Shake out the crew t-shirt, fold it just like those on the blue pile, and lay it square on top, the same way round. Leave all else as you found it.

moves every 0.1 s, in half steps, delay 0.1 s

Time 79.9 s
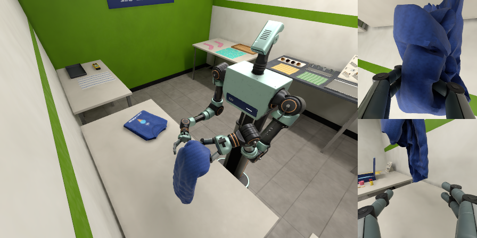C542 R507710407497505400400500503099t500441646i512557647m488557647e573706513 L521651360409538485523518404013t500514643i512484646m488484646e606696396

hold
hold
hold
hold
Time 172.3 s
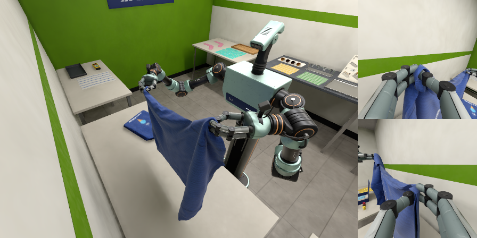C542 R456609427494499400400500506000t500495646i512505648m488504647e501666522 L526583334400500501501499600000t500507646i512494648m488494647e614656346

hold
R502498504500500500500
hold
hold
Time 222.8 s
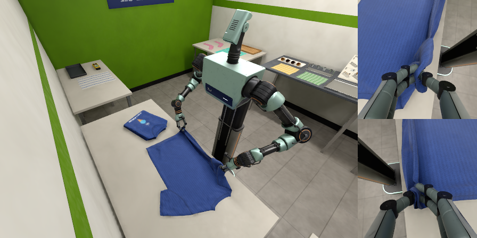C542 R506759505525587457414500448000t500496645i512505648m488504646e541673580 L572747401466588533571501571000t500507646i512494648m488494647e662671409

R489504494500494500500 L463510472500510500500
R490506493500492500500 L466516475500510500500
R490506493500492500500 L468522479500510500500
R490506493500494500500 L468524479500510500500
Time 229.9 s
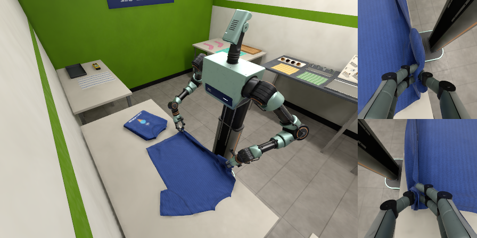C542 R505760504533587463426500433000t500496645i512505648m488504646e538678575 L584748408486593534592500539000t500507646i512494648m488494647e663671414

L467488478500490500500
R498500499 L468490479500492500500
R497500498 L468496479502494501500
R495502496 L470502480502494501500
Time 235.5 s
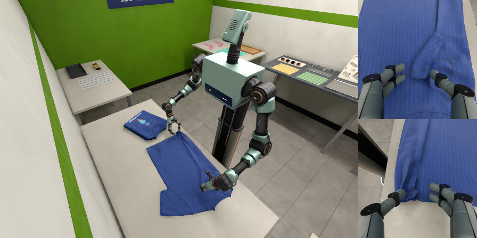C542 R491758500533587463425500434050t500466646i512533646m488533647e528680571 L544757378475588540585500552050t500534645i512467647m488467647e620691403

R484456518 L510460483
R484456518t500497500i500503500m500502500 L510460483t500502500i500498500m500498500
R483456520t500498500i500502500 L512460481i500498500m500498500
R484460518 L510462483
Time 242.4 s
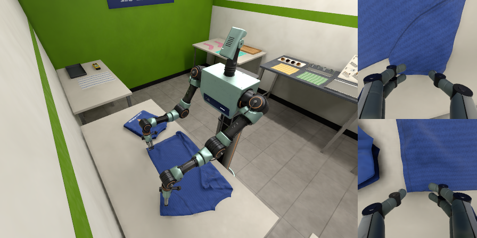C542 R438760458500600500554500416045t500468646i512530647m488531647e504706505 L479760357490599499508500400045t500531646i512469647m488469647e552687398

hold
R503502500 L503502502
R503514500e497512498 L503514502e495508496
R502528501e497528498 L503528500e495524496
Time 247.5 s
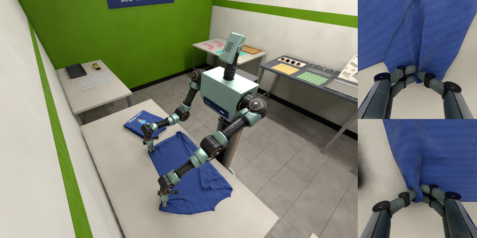C542 R440772456500600500554500416003t500490642i512511643m488510643e505713503 L475772357489599499508500400002t500509642i512490643m488490644e544679392

R504506498t500494503i500506503m500505503 Lt500507503i500494504m500495502
R504506498t500495503i500505503m500505503 Lt500506503i500493504m500496502
R504508498m500504502 Lt500503502i500494503m500498501
R504508498t500508498i500495499m500496499 Lt500493498i500502500m500506498
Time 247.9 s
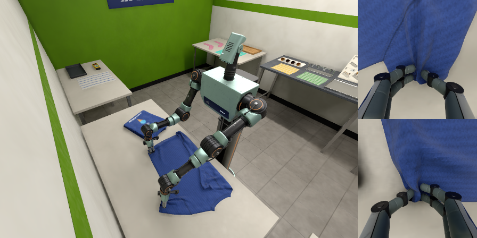C542 R441771455500600500554500416012t500485645i512514645m488513646e505713502 L475771356489599499508500400013t500516645i512488645m488484647e544678392

R504506498t500518492i500487495m500487495 Lt500484493i500509497m500514495
R505506496t500527485i500480491m500479491 L505506504t500475487i500517493m500521491
Rt500522487i500482492 L506504502t500477487i500517493m500519491
R506502499 Li500516493
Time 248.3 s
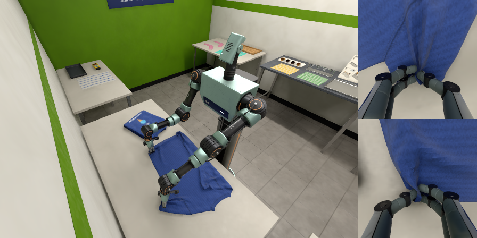C542 R441772455500600500554500416000t500492642i512509644m488508644e505713502 L475772356490599499508500400000t500507642i512492643m488493644e544678392

R506504499m500484492 Lt500480488m500516492
R505504496 Lt500480488i500516493
R505504496m500483492
Rt500522487 L506504502
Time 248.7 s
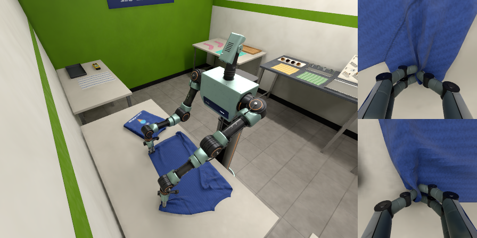C542 R441772454500600500554500416000t500492642i512509644m488508644e506713501 L475772356490599499508500400000t500507642i512493643m488493644e543678392

hold
Ri500482492
hold
R503506500
hold
hold
R503504500
hold
L506506502
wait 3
R504500501499500502500 L504498501499500502500e519546514
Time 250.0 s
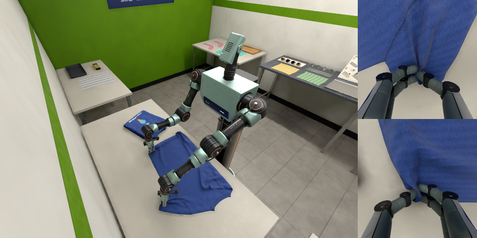C542 R441772454500600500554500416000t500492642i512509644m488508644e506713501 L475772357489599499508500400000t500507642i512493643m488493644e543678392

R506496502496500505500 L508490503499500504500e538582529
R508490503495500506500 L512480507500500507500e546588535
R508484503494500508500 L515470506500500507500t500480488i500516493e536558525
R508482506496500509500 L517468508500500507500m500517492
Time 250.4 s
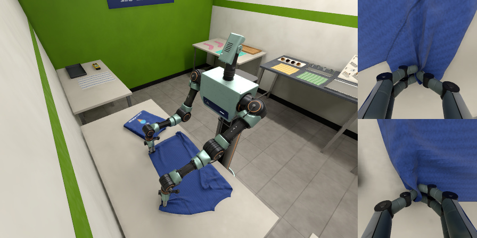C542 R442771454497600498554500416000t500492642i512508644m488508644e508714503 L476770357486599499508500400000t500506642i512493643m488493644e550690397

R508484506496500509500 L517468510501498508500
R508486506494500508500 L519468512503496510500i500516492
R508486506494500508500 L520468513504494511500t500479488
R507488508496500509500 L520468513503494510500
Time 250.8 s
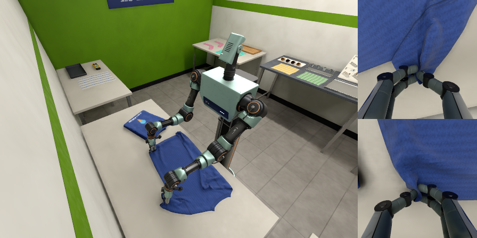C542 R443768455491599494554500416000t500492642i512508644m488508644e512716505 L479763359480598500510502401000t500506642i512493644m488494644e557700401

R508488506496500509500 L519468514503494510500
R510488507494500508500 L520468513503496510500t500479487i500517492m500518491
R508486506494500508500 L520470513504496511500
R510488507494500508500 L522470514504494511500
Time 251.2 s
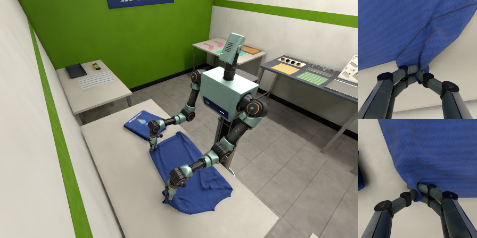C542 R445765456484598490554500416000t500492642i512508644m488508644e518718509 L483756361473596501514505401000t500506642i512493644m488494644e565707406

R511488508494500511500 L525470516504492511500
R513490510494500511500 L530472517504492511500
R514490511493500510500 L531472518503492512500
R513490510493500510500 L530474520502492511500
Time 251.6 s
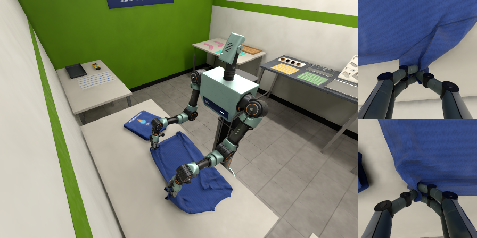C542 R447763458477596486554500416000t500492642i512508644m488508644e523720513 L489750365465594502519509402000t500506642i512493644m488494644e573712409

R513490510494500511500 L527474520504492511500
R513490510494500511500 L528472519504492511500
R513490510493500510500 L530472517504492511500
R513492510493500510500 L532478521503492510500
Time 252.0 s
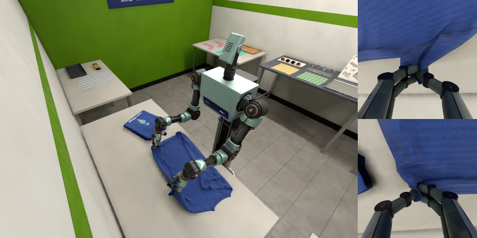C542 R448761459471594482554500416000t500492642i512508644m488508644e528721515 L493746368458591502523513404000t500506642i512493644m488494644e578715412

R513494510493500510500 L532484521503492510500
R513494510496500509500 L530488523503492510500
R513496510496500509500 L533490522503492510500
R511496508494500508500 L533492522501492508500
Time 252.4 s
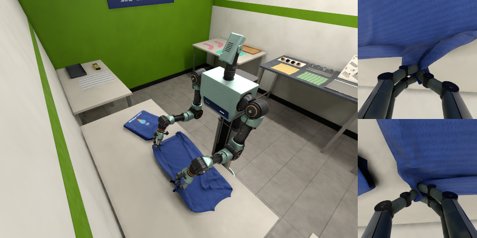C542 R451760461464591478554500416000t500492642i512508644m488508644e535722520 L500742373451587501528517406000t500506642i512493644m488494644e589719416

R513496510494500508500 L533492522501492508500
R510496507495500506500 L524492518500494507500
L513494510
L503498502502500501500
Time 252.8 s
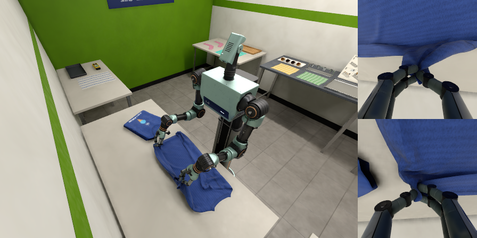C542 R453760462461588475554500416000t500492642i512508644m488508644e539722523 L505741376447585499531518407000t500506642i512493644m488494644e595721420

hold
hold
R503498502
hold
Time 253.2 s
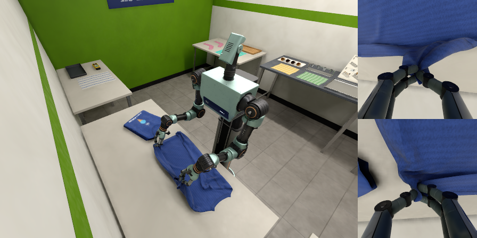C542 R452760462461588475554500416000t500492642i512508644m488508644e539722523 L505741376447585500531519407000t500506642i512493644m488494644e595721420

hold
hold
L500500500
hold
hold
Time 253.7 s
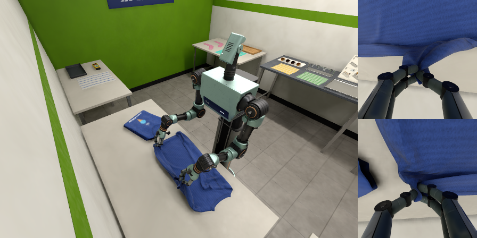C542 R453760462461588475554500416000t500492642i512508644m488508644e539722523 L505741376447585500531519407000t500506642i512493644m488494644e595721420

hold
hold
R505498504498500503500 L514494511500496503500
R510496507495500506500 L526492519500494507500
R514496511496500509500 L534490525500492510500
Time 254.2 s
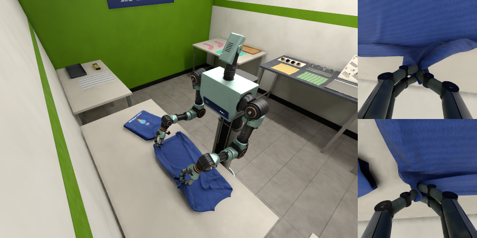C542 R453760462460588474554500416000t500492642i512508644m488508644e540722523 L506741377446584499532520407000t500506642i512493644m488494644e596721420

R514494511496500509500 L535490524501492508500
R513500510493500510500 L535498524501490508500
R511502508493500510500 L533508522501490508500
R513506510493500510500 L535512524501490508500
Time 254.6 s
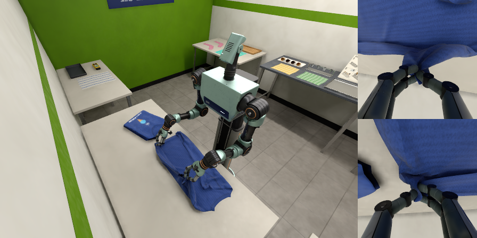C542 R455760464454584471554500416000t500492642i512508644m488508644e546721527 L513740381441581496537522410000t500506642i512494644m488494644e606722426

R513504510494500511500 L535510524501490508500
R513504510493500512500 L536512525501490508500
R513502510493500512500 L536512525500490507500
R513504510493500510500 L536512525500490507500
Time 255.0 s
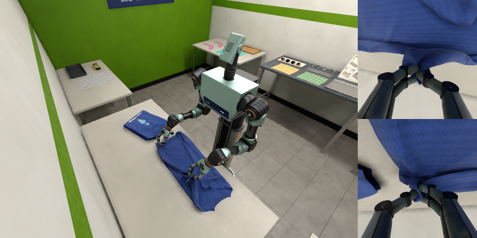C542 R458761466447578466554500416000t500492642i512508644m488508644e554719531 L521743387437577492542525413000t500506642i512494644m488494644e620720436

R513504510493500510500 L534512525501490508500
R511506508494500508500 L530518523501490508500
R511508508494500508500 L528522519500490507500
R508506506495500506500 L527524518498492506500
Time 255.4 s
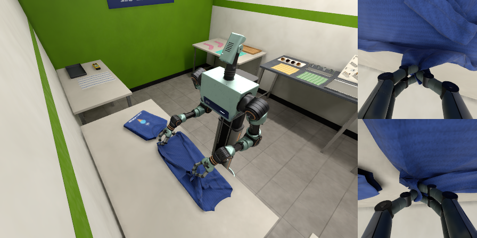C542 R460762467443574464554500416000t500492642i512508644m488508644e557718534 L526746390434574488546528416000t500506642i512494644m488494644e627717442

R508508506497500508500 L524526518498492506500t500478487
R508506506497500508500 L524526518500492507500
R510506507495500506500 L525526516500492507500
R508506506495500506500 L527526518498492506500
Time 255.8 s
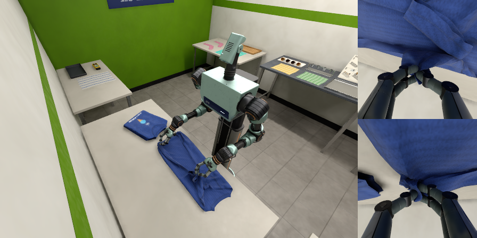C542 R461763469439569461554500416000t500492642i512508644m488508644e562716537 L532752394431570483550530419000t500506642i512493644m488494645e636712452

R508508506496500505500 L525526516498492506500i500518491
R506508505496500505500 L519526514499492504500
R505506504496500505500 L514528511499494504500
R505508504495500506500 L511530508499494502500
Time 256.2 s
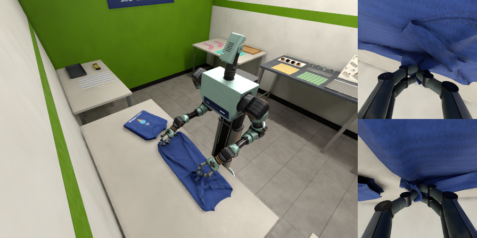C542 R462765469437566459554500416000t500492642i512508644m488508644e564715538 L536758397430568479553531421000t500506642i512494644m488494645e639708457

R505508504495500506500 L511530508499494502500
R505508504498500506500 L510530510498492503500
R505506504498500506500 L510528510498494503500
L508518506499496502500
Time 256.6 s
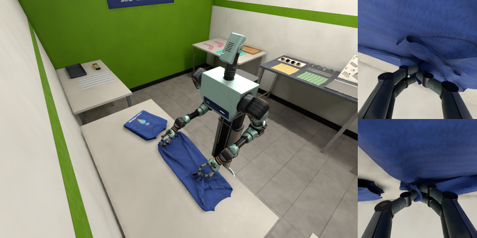C542 R463766470434563458554500416000t500492642i512508644m488508644e565714539 L538763398430566475556531423000t500506642i512494644m488494645e639707460

R502502501
hold
hold
hold
hold
